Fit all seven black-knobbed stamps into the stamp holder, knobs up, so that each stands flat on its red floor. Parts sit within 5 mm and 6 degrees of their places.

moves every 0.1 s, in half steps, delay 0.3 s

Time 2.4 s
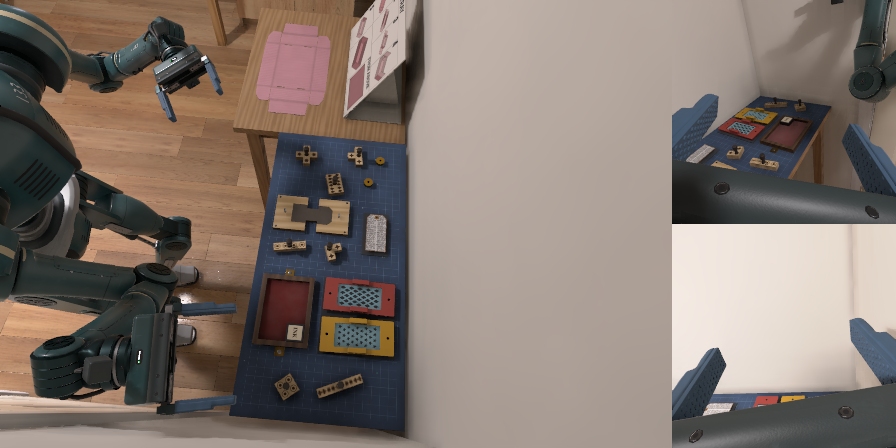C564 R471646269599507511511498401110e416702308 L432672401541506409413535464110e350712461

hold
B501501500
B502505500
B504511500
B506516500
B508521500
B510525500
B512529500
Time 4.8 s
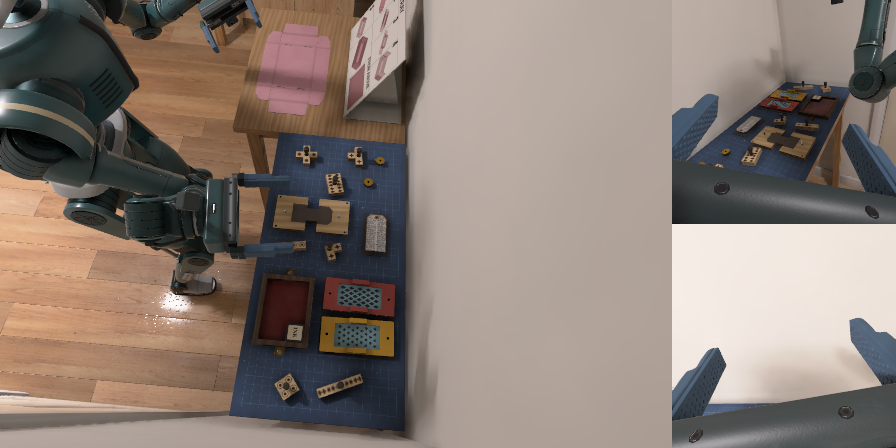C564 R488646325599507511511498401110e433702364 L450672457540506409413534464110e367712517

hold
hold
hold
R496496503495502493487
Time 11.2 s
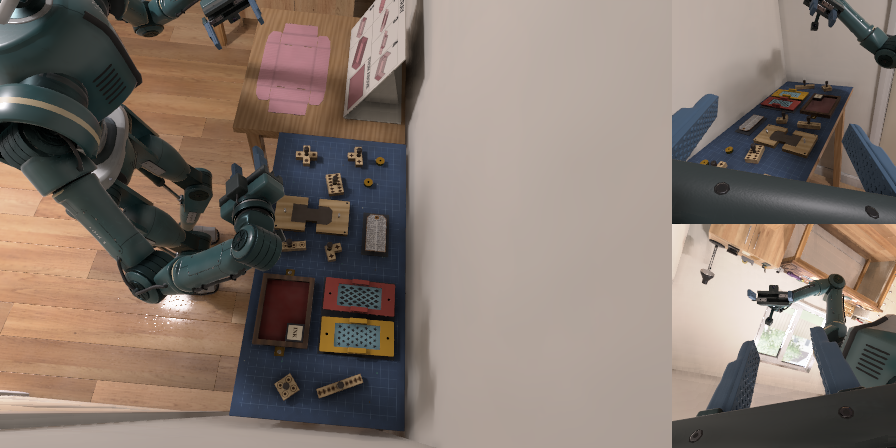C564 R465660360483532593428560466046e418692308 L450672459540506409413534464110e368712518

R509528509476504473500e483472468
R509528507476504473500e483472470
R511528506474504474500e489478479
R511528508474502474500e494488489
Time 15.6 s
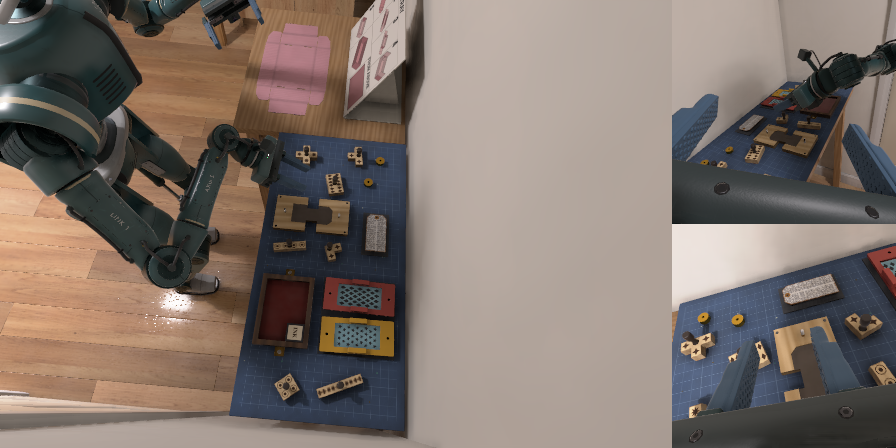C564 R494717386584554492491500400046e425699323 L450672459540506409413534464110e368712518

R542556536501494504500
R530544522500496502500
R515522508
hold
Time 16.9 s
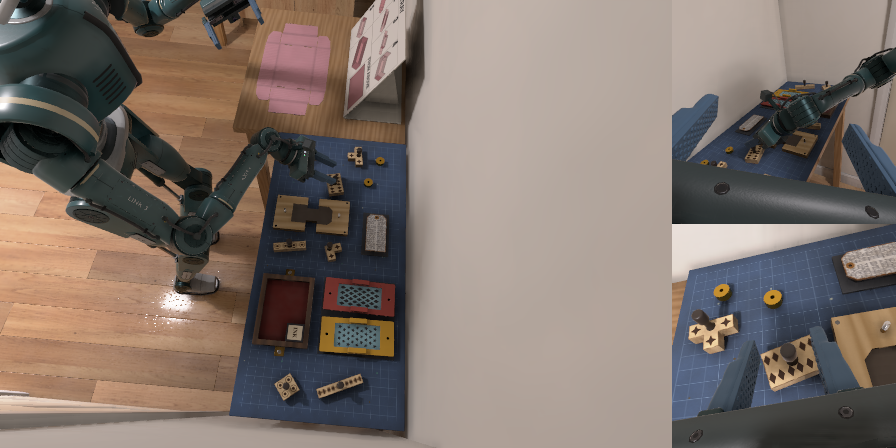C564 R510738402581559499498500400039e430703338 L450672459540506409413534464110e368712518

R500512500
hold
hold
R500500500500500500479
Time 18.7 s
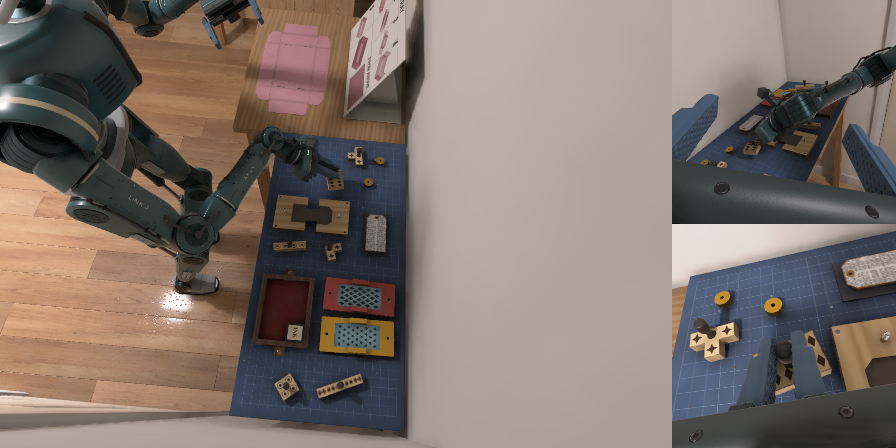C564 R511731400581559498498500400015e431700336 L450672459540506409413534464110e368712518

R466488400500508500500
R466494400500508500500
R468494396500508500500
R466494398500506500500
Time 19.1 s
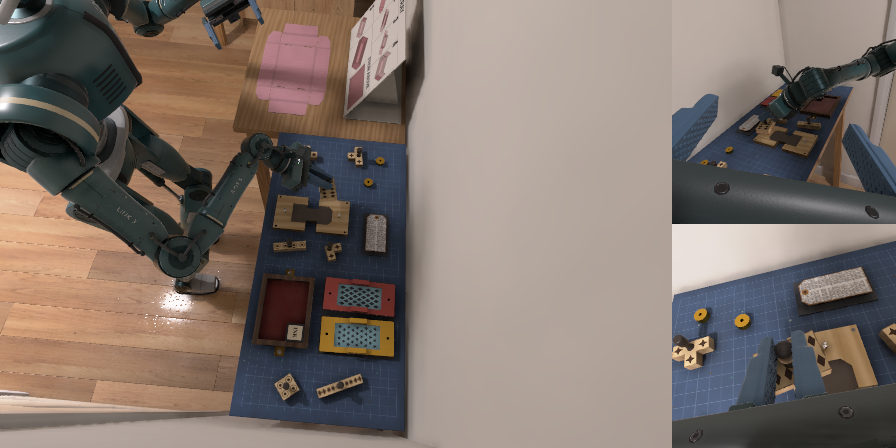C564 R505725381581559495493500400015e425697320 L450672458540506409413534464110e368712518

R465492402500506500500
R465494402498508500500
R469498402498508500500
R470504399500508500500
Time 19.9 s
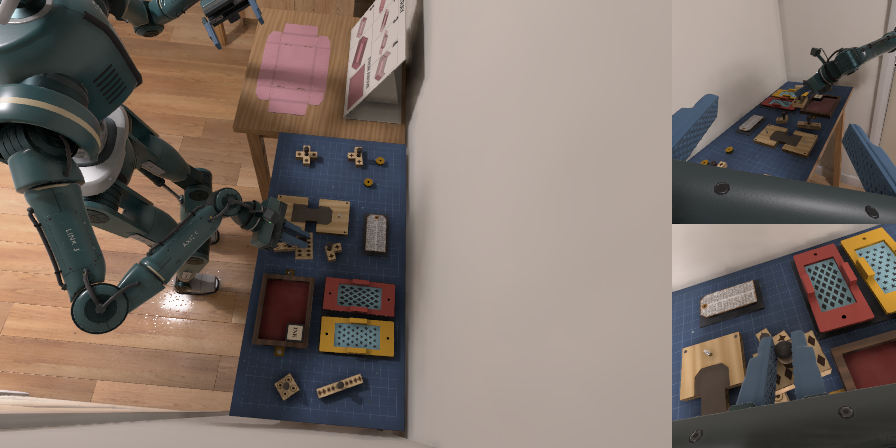C564 R490724339580559486483500402015e401678290 L450672459540506409413534464110e368712518

R463512394500506500500
R462514399500506500500
R463516403500508502500
R470534422
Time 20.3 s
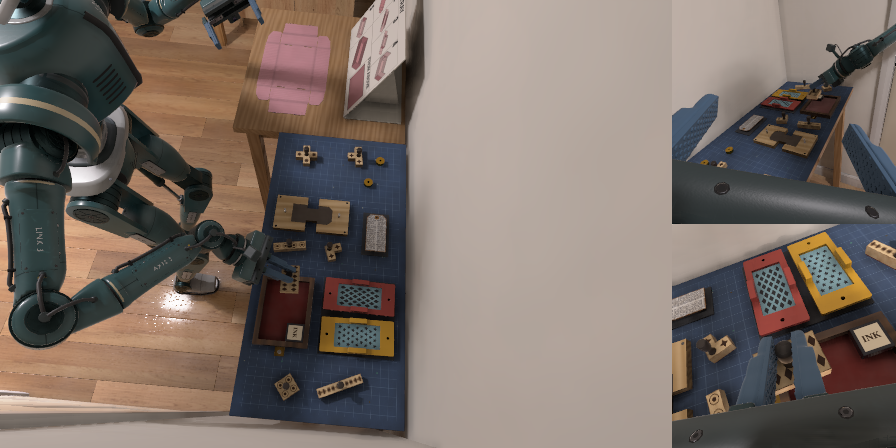C564 R482725318579559482478500403015e390660282 L450672459540506409413535464110e368712518

R481552444498504500500
R491554471
R496542486500502500500
R497522496
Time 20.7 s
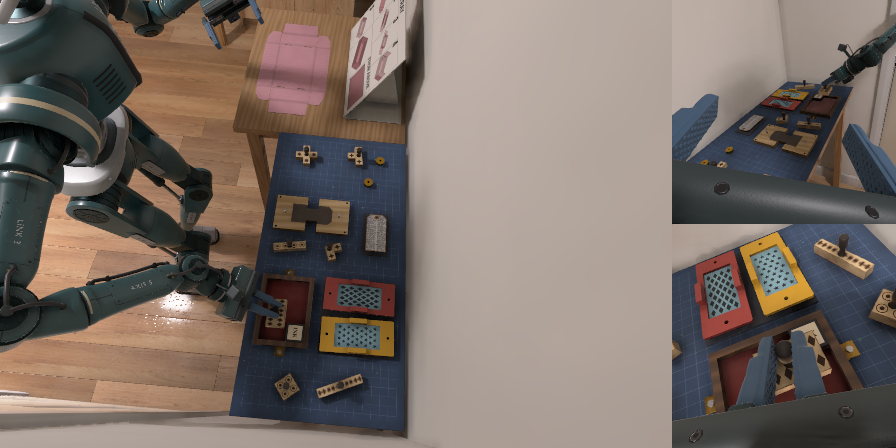C564 R476732301578559479474500403015e387651281 L450672459540506409413534464110e368712518

hold
R500500500
hold
R502500500
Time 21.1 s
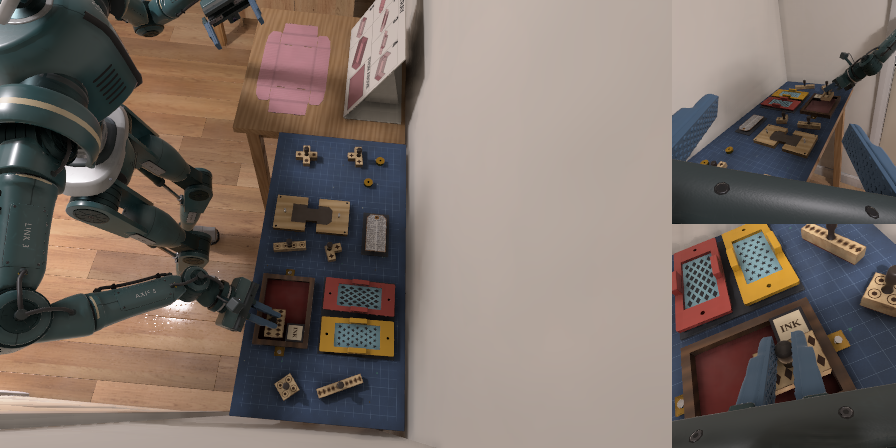C564 R476738299578559478473500404015e387655281 L450672459540506409413534464110e368712518

R504502497
R507504495
R505502495
R504502497
R500504498
R500506500
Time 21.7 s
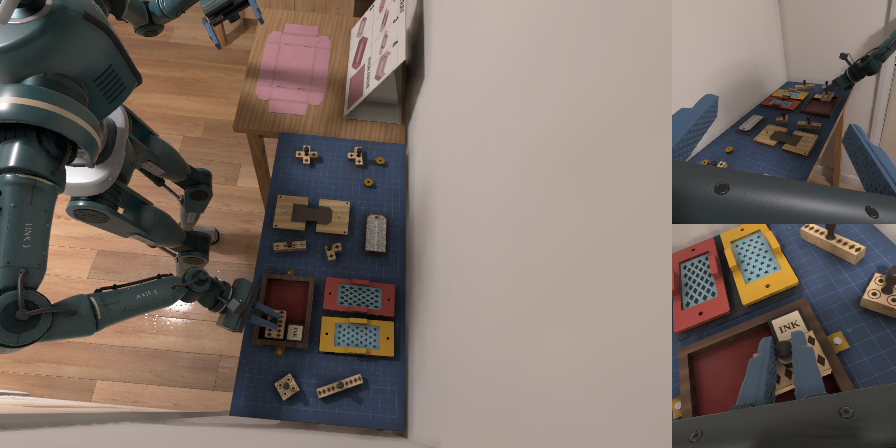C564 R477739298578559478473500404015e387656281 L450672459540506409413534464110e368712518

R502506500
R504504497
R504506497
R502508498
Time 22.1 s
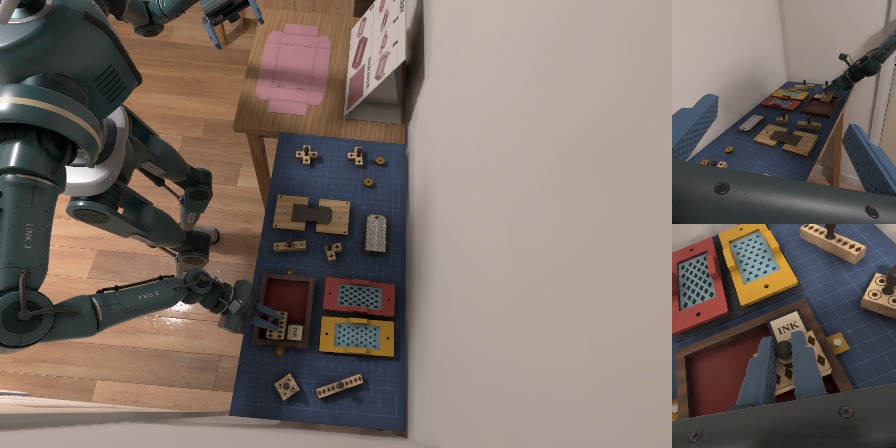C564 R477739298578559478473500404015e388657281 L450672459540506409413534464110e368712518

R502510498
R501512496
R501516496
R501516496
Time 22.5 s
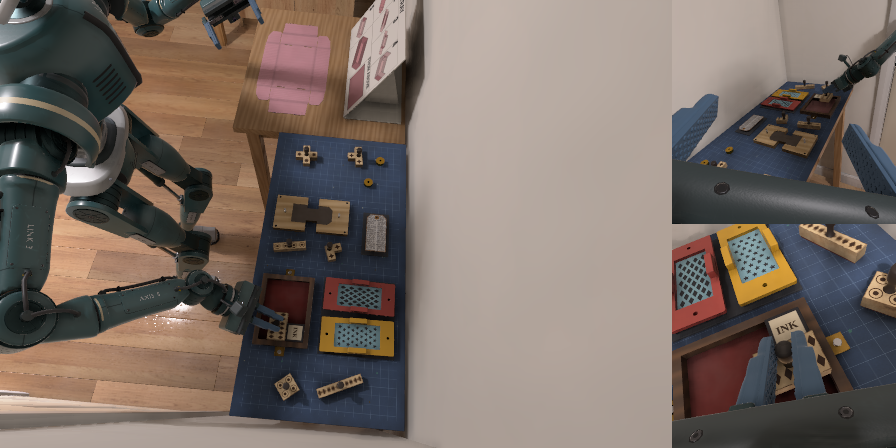C564 R477741298578559478473500404015e388658281 L450672459540506409413535464110e368712518

hold
R502504498498500500500
hold
hold
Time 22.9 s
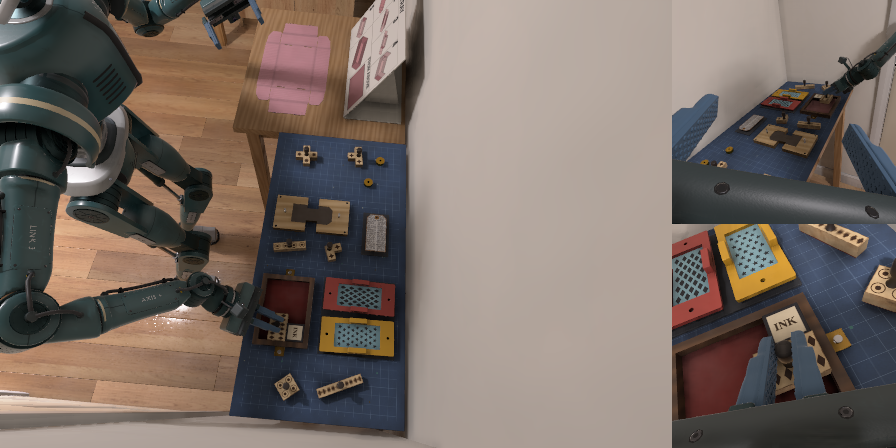C564 R477743298578559479473500404015e388659281 L450672459540506409413535464110e368712518

R501504496500500500515
R501504496500500500506
hold
hold
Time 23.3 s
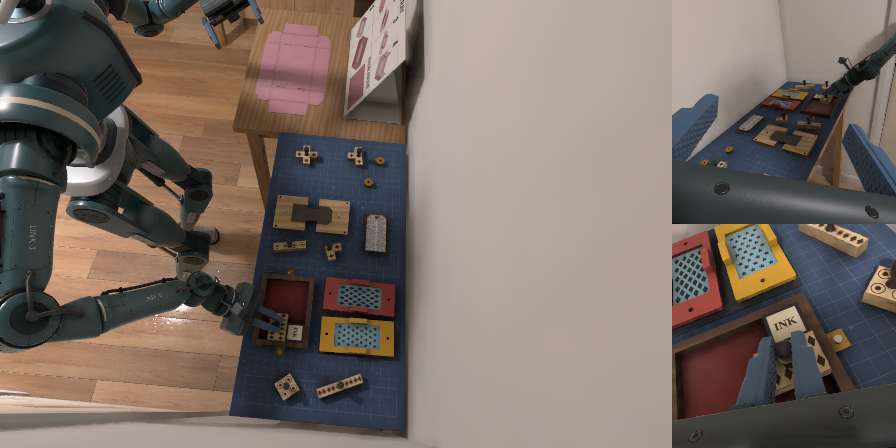C564 R477743298578559478473500404015e388659282 L450672459540506409413535464110e368712518

hold
hold
R496474503
R495448507
R502434524500498500500
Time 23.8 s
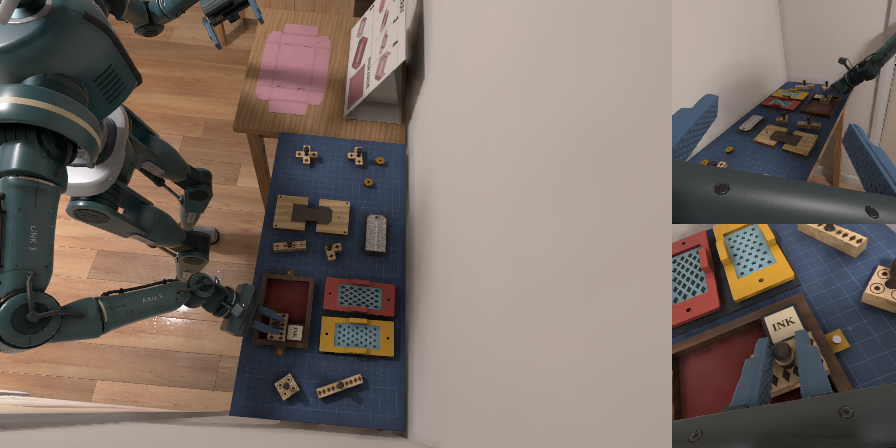C564 R477743297578559478473500404021e388660282 L450672459540506409413534464110e368712518

R512440549500496500513
R526458577500494500500
R540476599500492500525
R543488607500492500500
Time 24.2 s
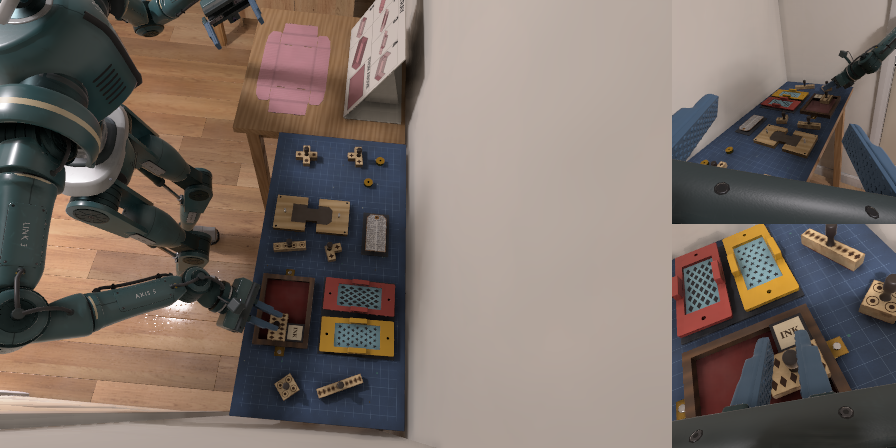C564 R478731302578559479475500403021e387652281 L450672459540506409413535464110e368712518

R543490607500492498500
R540486605500492498500
R539484605500492498500
R540486605500490500500e560566547
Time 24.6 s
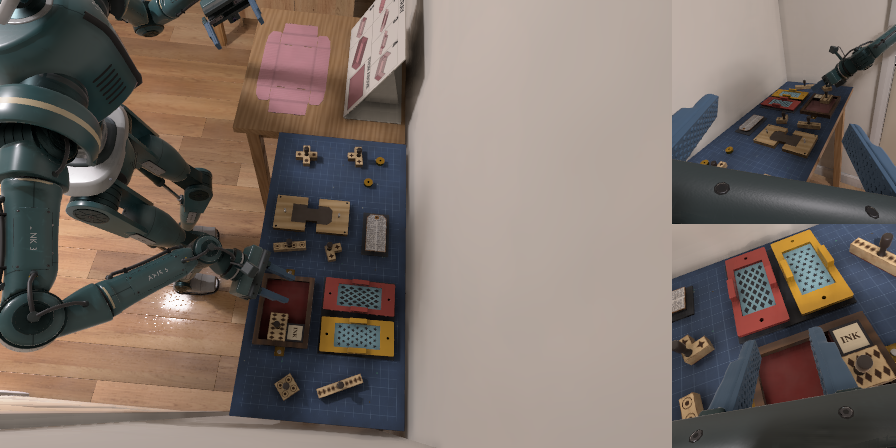C564 R486727324579559484480500402046e393668284 L450672458540506409413534464110e368712518

R544490600500490500500
R544492604500492498500
R539496607500492498500
R535498606502490500500
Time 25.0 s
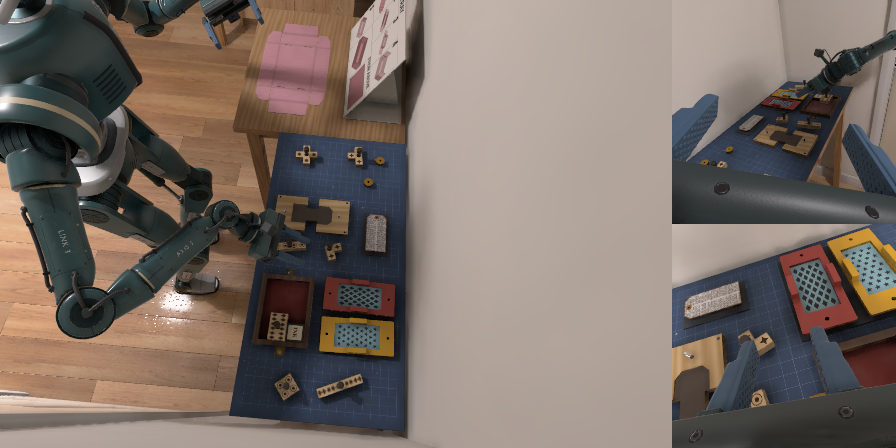C564 R494725343580558488486499401046e405683294 L450672458540506409413535464110e368712518

R534502604502490500500
R536502604500492500500
R537502608500492498500
R539504609500492498500
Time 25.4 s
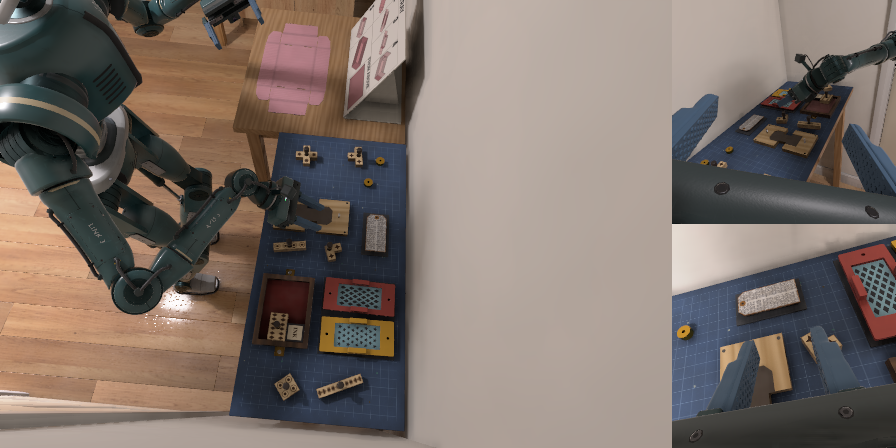C564 R502724365581558494492500400046e418693309 L450672459540506409413534464110e368712518

R538510603500492500500
R540514603502490500500
R541520607502490498500
R540522605500492498500
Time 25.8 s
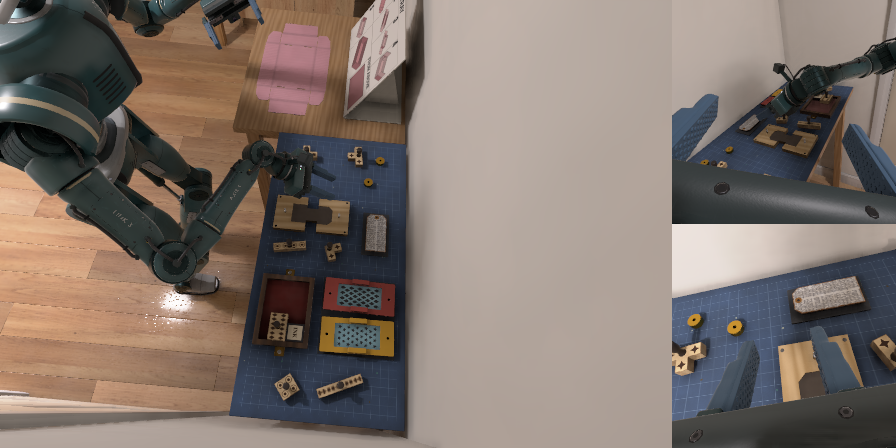C564 R510725388582557498498499400046e429698328 L450672459540506409413534464110e368712518

R538522601500492500500
R539522593500492500500
R539524583502492500500
R535526559502494500500
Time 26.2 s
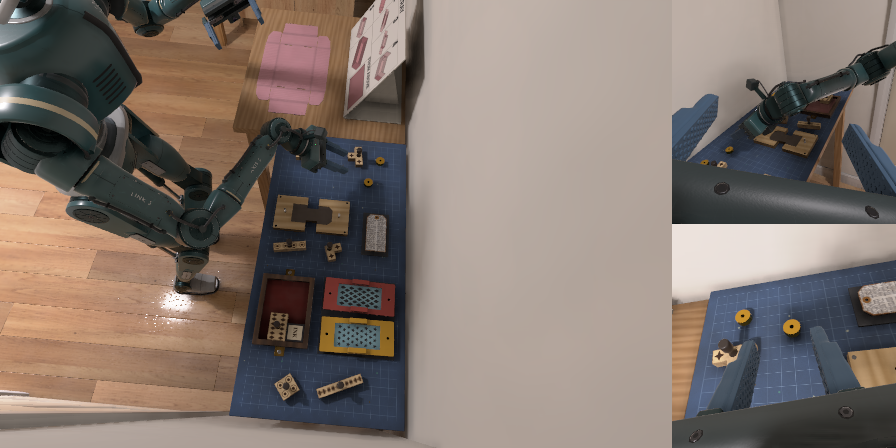C564 R519729410582557503504499400046e436698348 L450672459540506409413534464110e368712518

R530526534
R516518512
hold
hold
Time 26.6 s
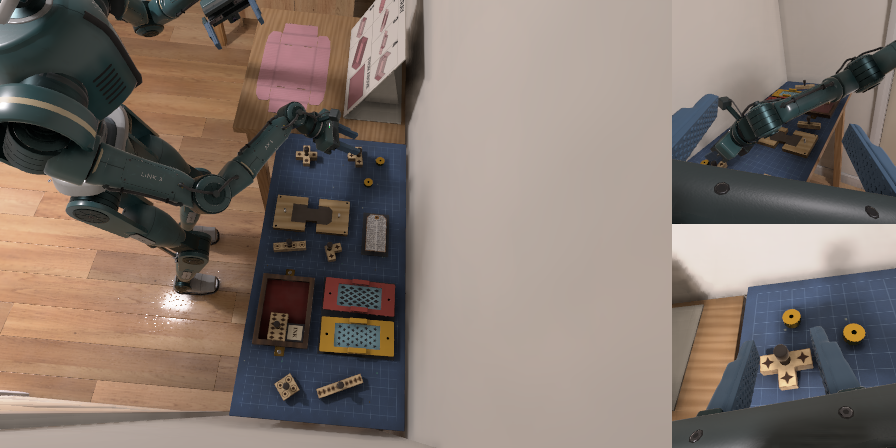C564 R527734426582557507509499400046e439695363 L450672459540506409413534464110e368712518

hold
hold
hold
R502502498
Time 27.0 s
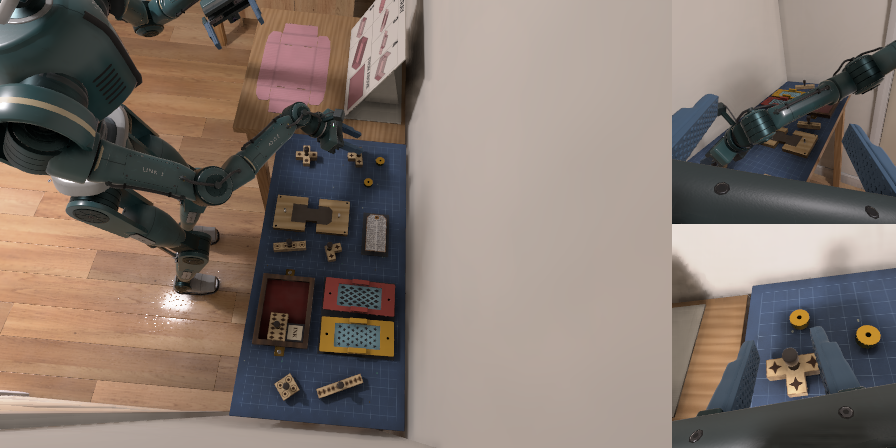C564 R528736427582557507509500400046e439695364 L450672459540506409413534464110e368712518

hold
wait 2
R504518501500498500493
R510536500500498500486
R508542501
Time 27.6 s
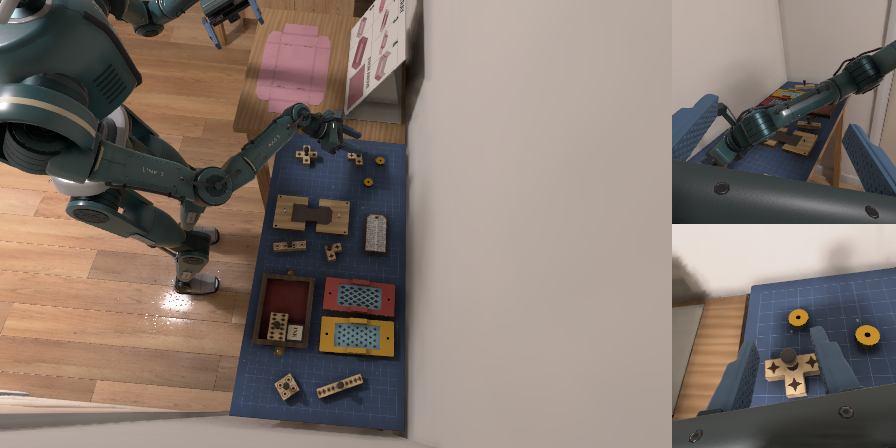C564 R528736426582557507509500400046e439695364 L450672459540506409413534464110e368712518

R505532503
R500518502
R500506500
hold
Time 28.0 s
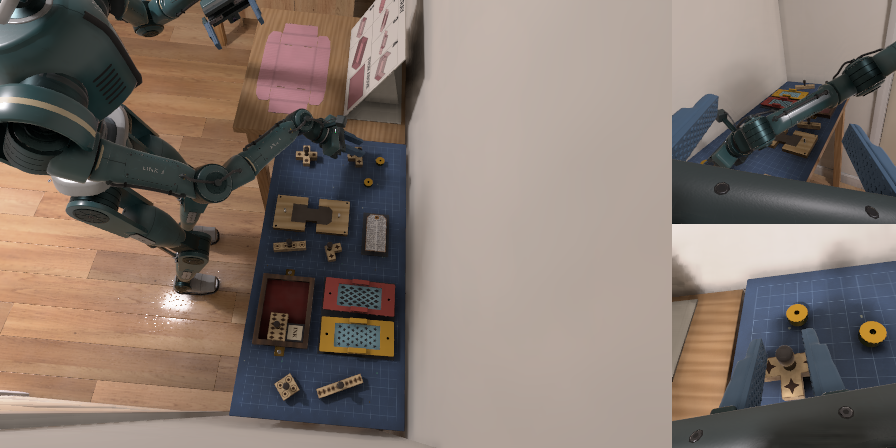C564 R530743426582557508510500400032e438696367 L450672459540506409413534464110e368712518

R500500500500500500478
hold
hold
hold
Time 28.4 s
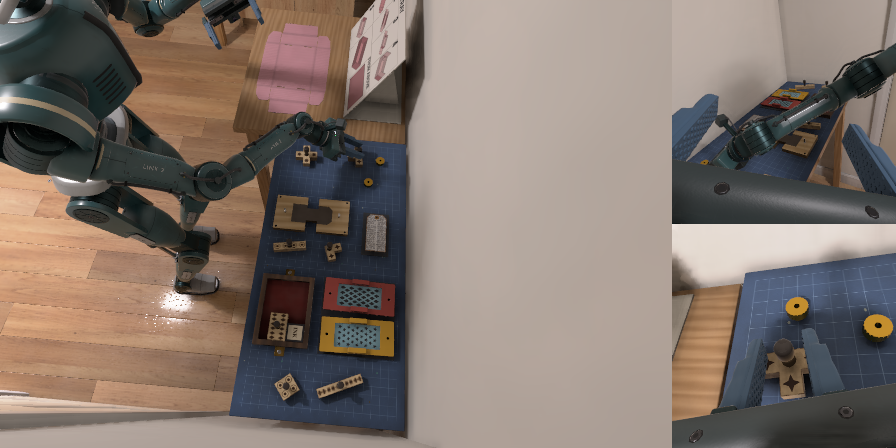C564 R530744427582557508510500400032e438696368 L450672459540506409413534464110e368712518

hold
hold
R500500500500500500495
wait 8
R500498502
hold
hold
hold
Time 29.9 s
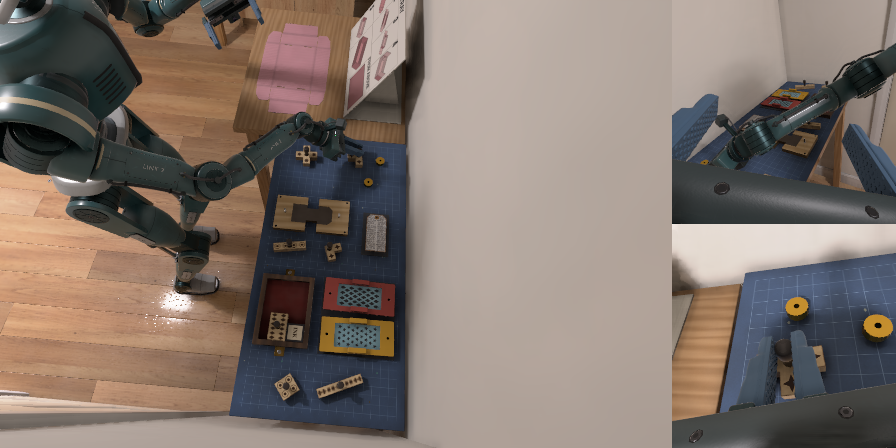C564 R530744427582557508510500400015e438696368 L450672459540506409413534464110e368712518

R500476500
R498450498
R496430488
R493428471
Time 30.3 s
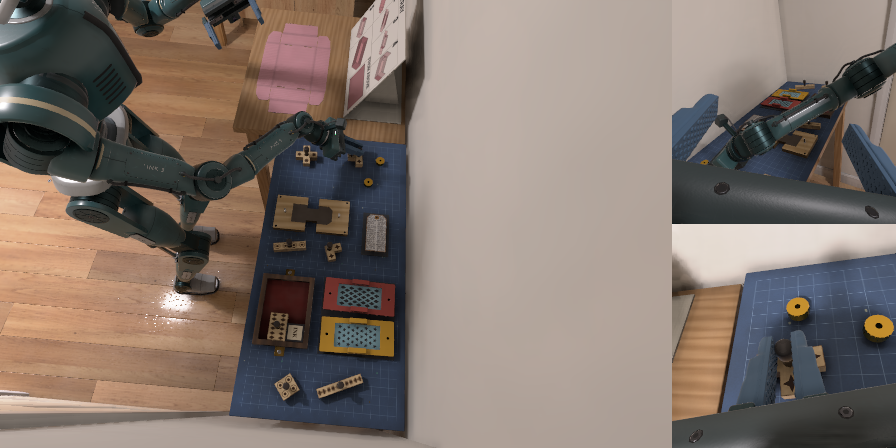C564 R530741427582557508510500400015e438696367 L450672459540506409413534464110e368712518

R483442440500502500500
R470464412
R462482397500502500500
R460492395500504500500
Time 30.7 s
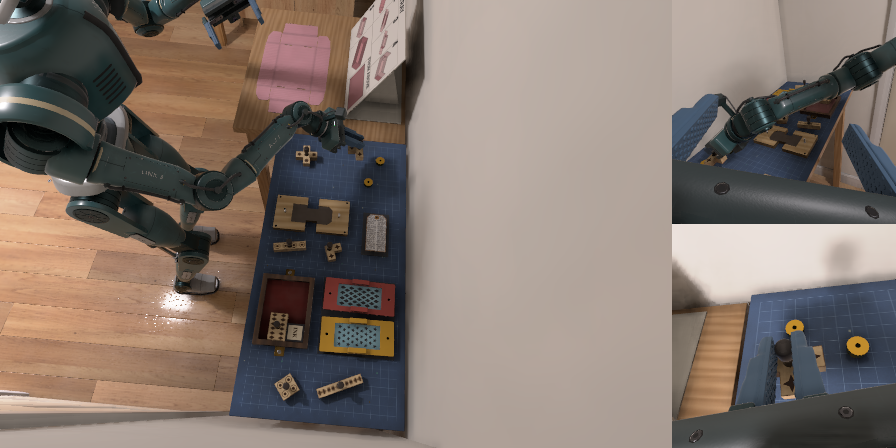C564 R528728421582557508509500400015e440694356 L450672459540506409413534464110e368712518

R458494397
R461492403
R460490401500502500500
R462492399500504500500
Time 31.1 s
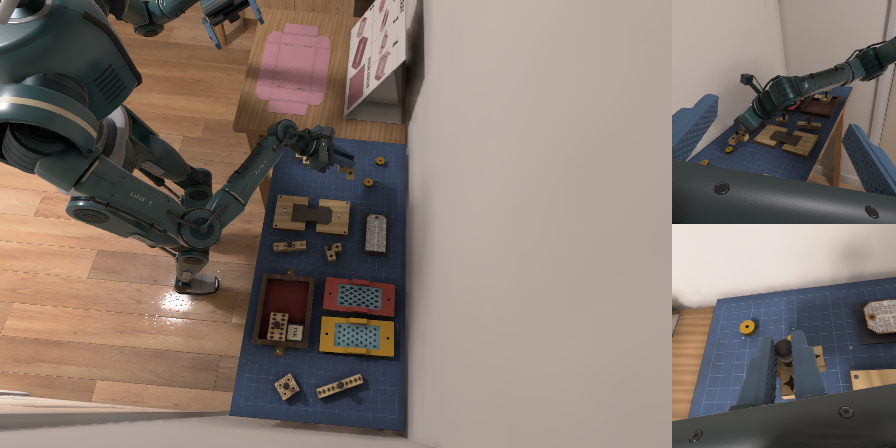C564 R519725399582557506507500400015e434696334 L450672459540506409413534464110e368712518

R461496393
R463500390500504500500
R463500394
R464502400
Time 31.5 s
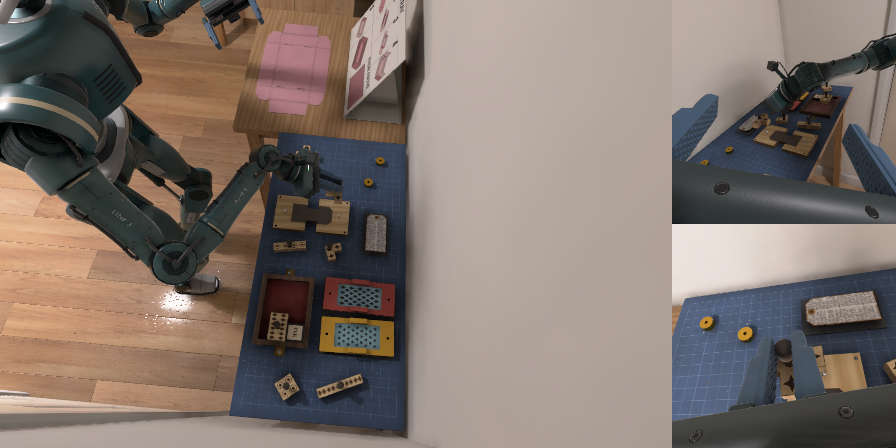C564 R511723378582557505506500400015e424693314 L450672459540506409413534464110e368712518

R464502398500502500500
R462504397500504500500
R464506398
R466508398498502500500
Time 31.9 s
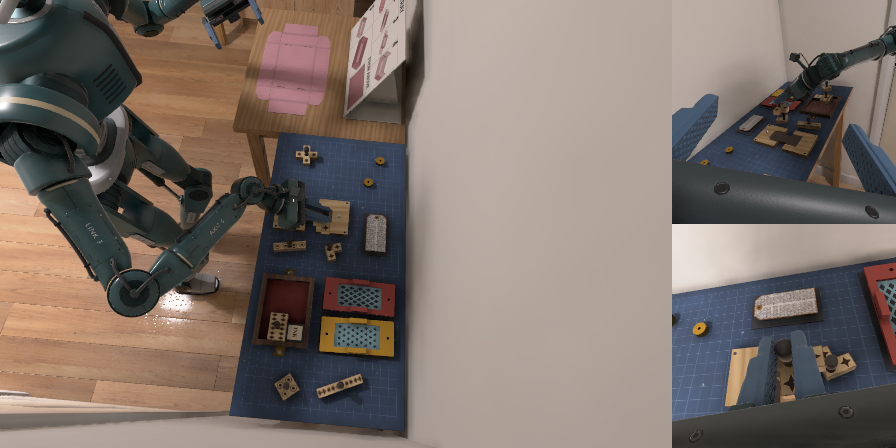C564 R503723356582556503504500400015e411684297 L450672459540506409413534464110e368712518

R466510398498502502500
R466512398500504502500
R466512398500504500500
R466514400
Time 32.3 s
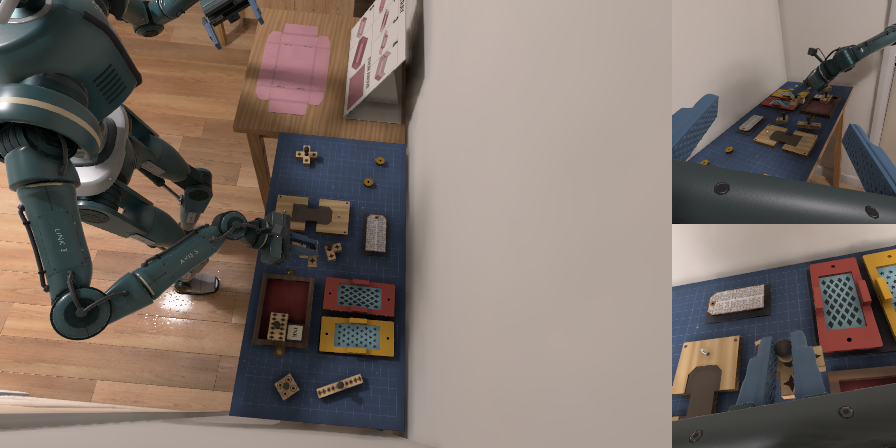C564 R495725334582557502502500400015e398671286 L450672459540506409413534464110e368712518

R471530415500502500500
R475546431
R484550462
R492542487
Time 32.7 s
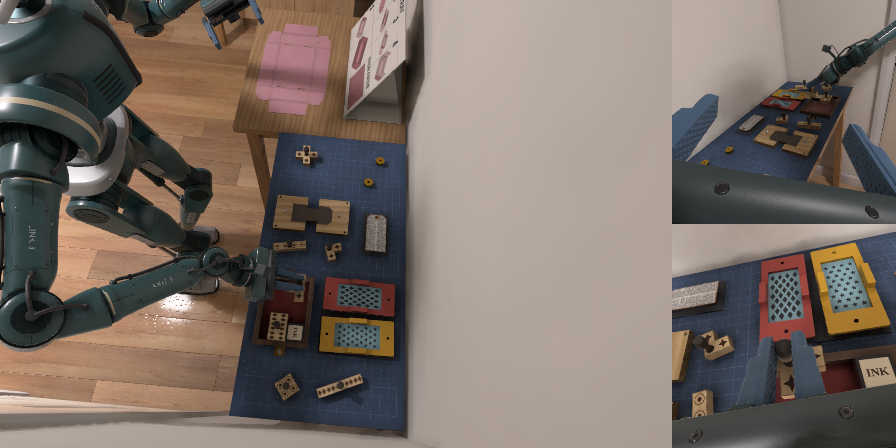C564 R488729314582557500500500400015e389658282 L450672459540506409413535464110e368712518

R498524502
hold
R500500500
hold
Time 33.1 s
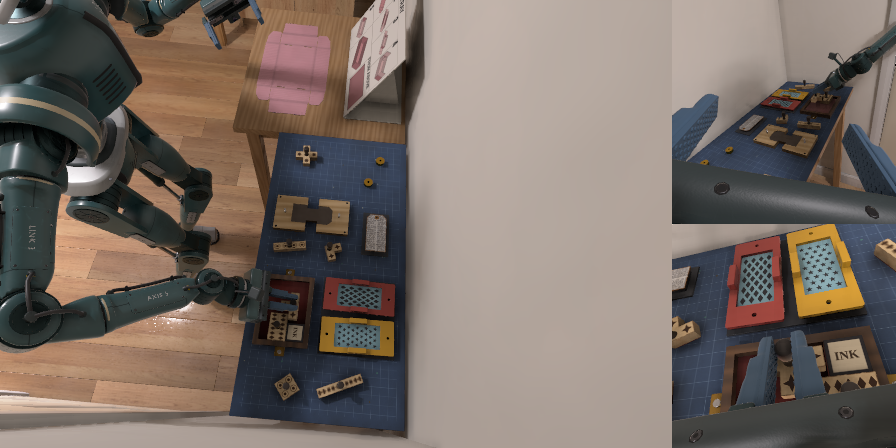C564 R486737309582557500500500400015e389660282 L450672459540506409413534464110e368712518

hold
R500500498
R500502498500502500500
R500506498
R500508500
R498506498
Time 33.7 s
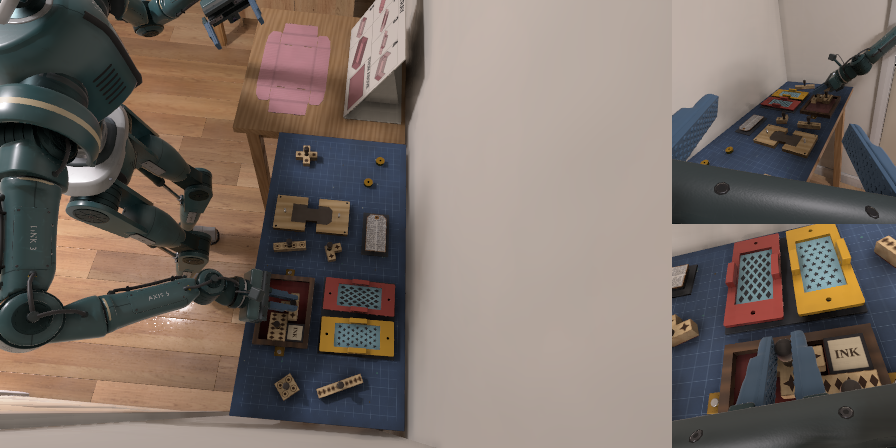C564 R486737309582557500500500400015e389660282 L450672459540506409413534464110e368712518

hold
R498504498
R500508500
R500510500
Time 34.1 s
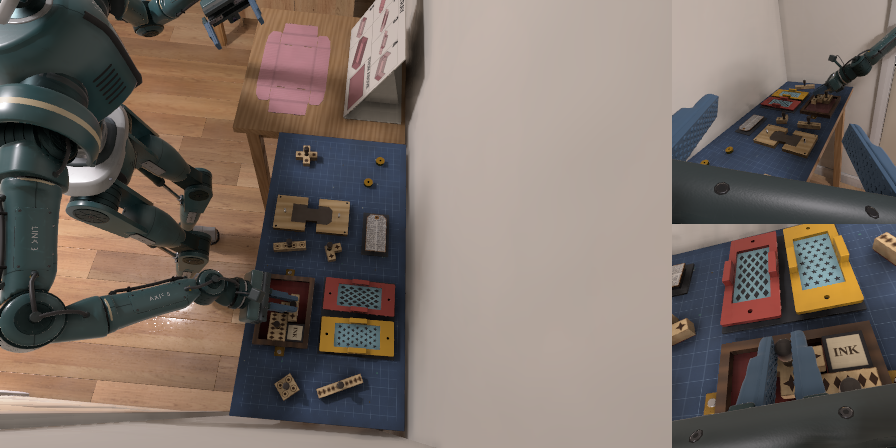C564 R486738309582557499499500400015e389661282 L450672459540506409413534464110e368712518

R500510498
R499512496
R501512496
R500512498
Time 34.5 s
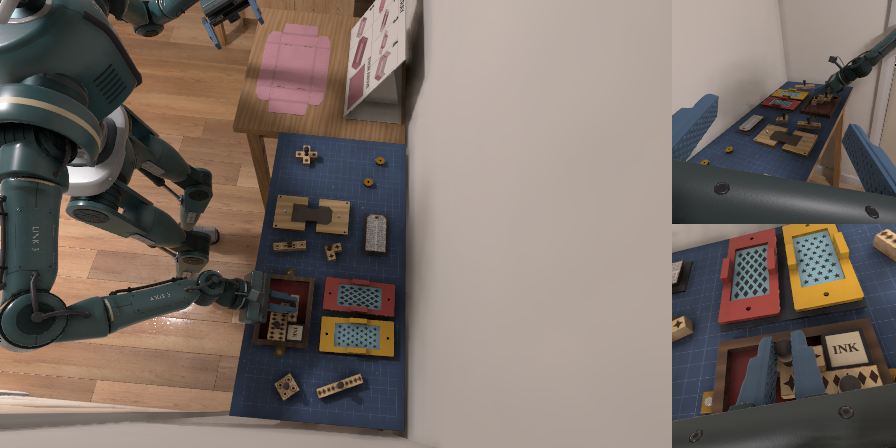C564 R486740309582557499499500400015e389662282 L450672459540506409413534464110e368712518

R500510500
hold
R500504500
hold
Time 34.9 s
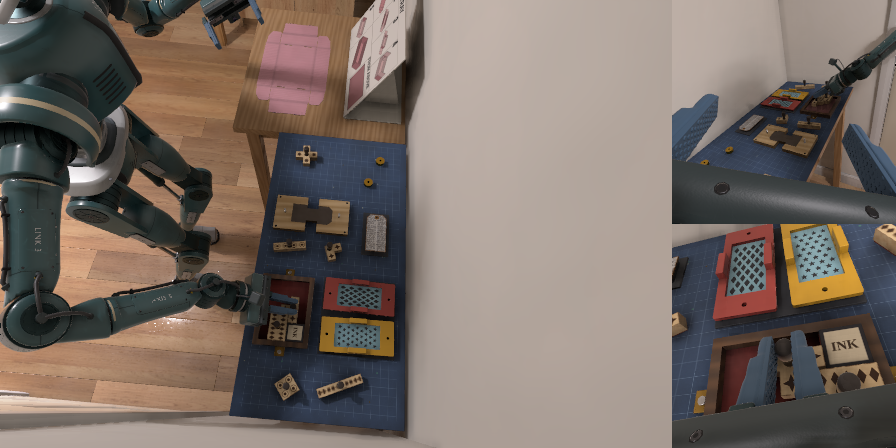C564 R486743308582557499499500400015e390664283 L450672459540506409413534464110e368712518

hold
R500504500500500502515
R500504500500500502506
hold
R500500500
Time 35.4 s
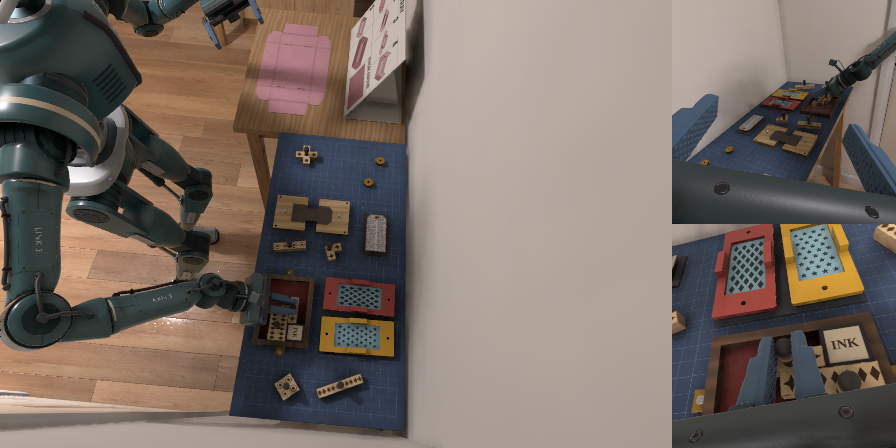C564 R486743308582557499499500400015e390664283 L450672459540506409413535464110e368712518

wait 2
R498476500
R494452503
R495438519
R495442543500500500513
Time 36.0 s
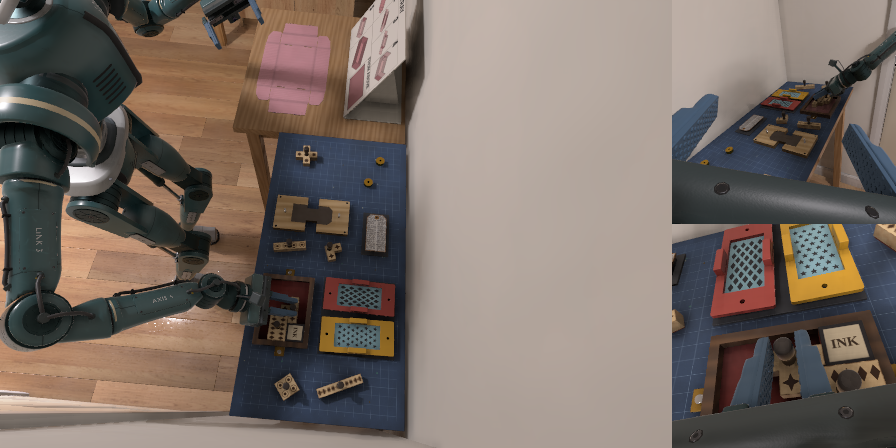C564 R486743308582557499499500400021e390663282 L450672458540506409413534464110e368712518

R497460573
R498484593500498500522
R500490605
R502486607500498502500
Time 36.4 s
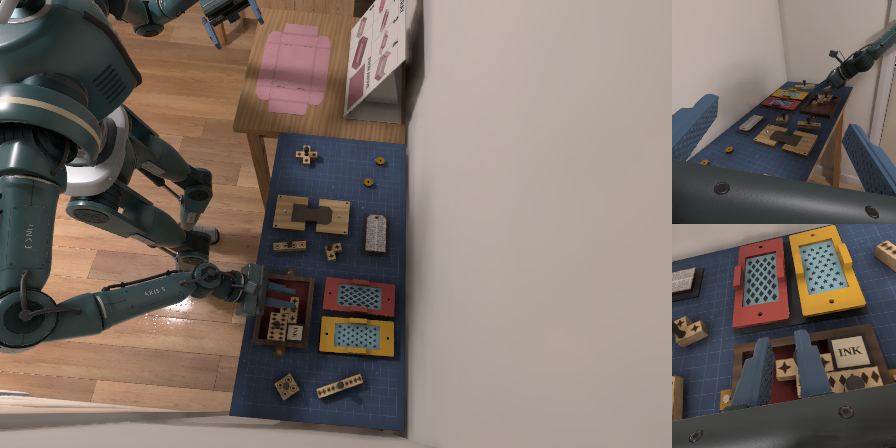C564 R484730317582557499499499400033e389658281 L450672459540506409413535464110e368712518

R503482611
R503484613
R503488611
R503490609500498500500
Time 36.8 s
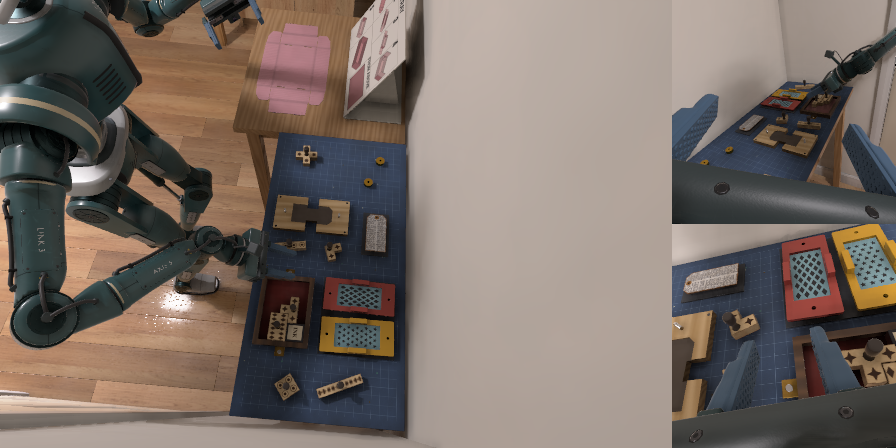C564 R485728336581558500500500400046e395671285 L450672458540506409413534464110e368712518

R502494605
R502498603500498502500
R502502603
R500506605
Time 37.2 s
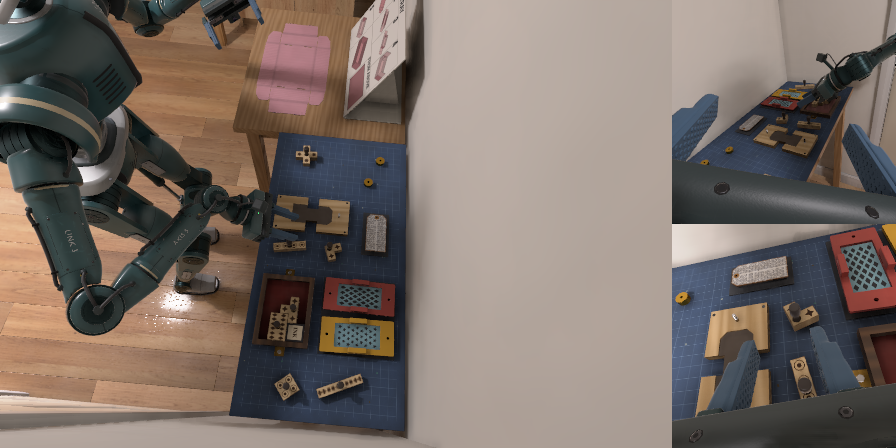C564 R485725360581558501501500400046e406688297 L450672458540506409413534464110e368712518

R498508608500498500500
R500510603
R500512605500498502500
R500514605
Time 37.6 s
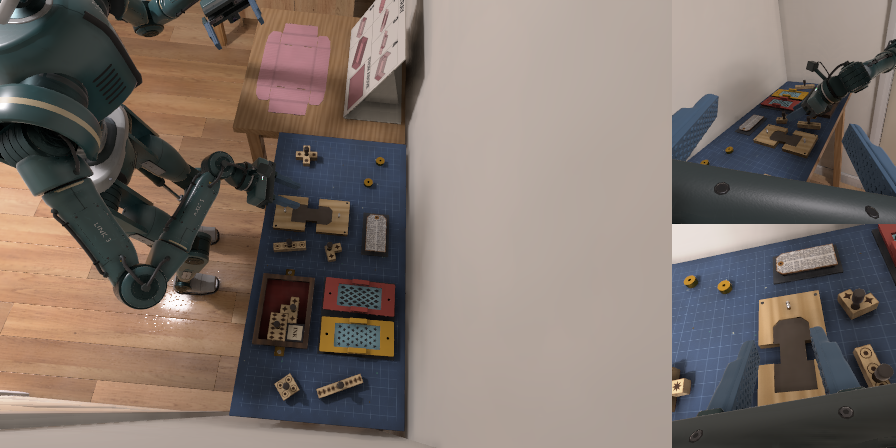C564 R485726382581559501502500400046e416700314 L450672459540506409413534464110e368712518

R498510604
R496510606500498500500
R499512601
R504520590500498502500
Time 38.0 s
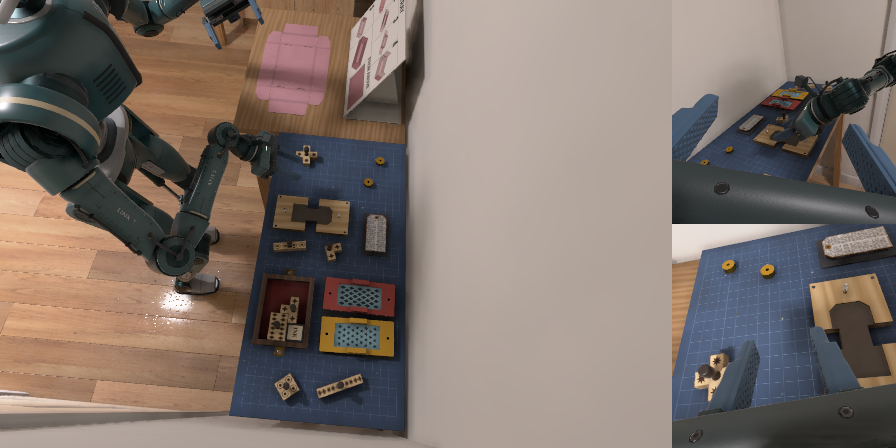C564 R485729404580560502503499400046e423707334 L450672458540506409413534464110e368712518

R510528563
R515528532
R512520512
hold
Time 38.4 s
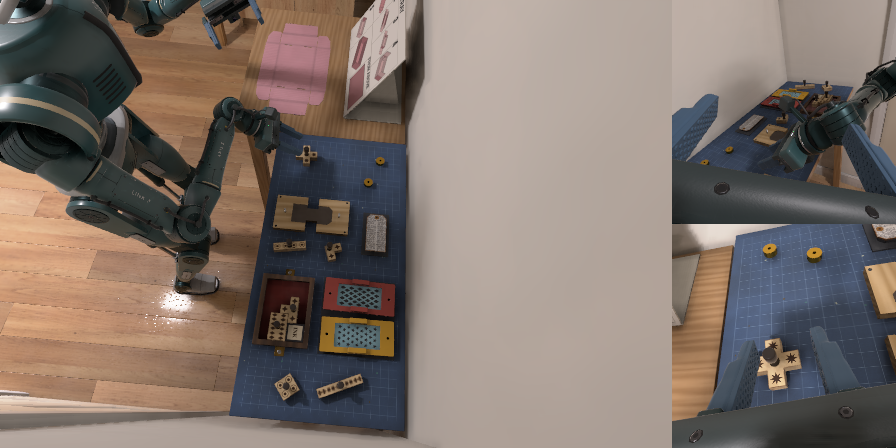C564 R486732424580560502504499400046e426709352 L450672459540506409413534464110e368712518

hold
hold
R506514497
R512526496502500500493
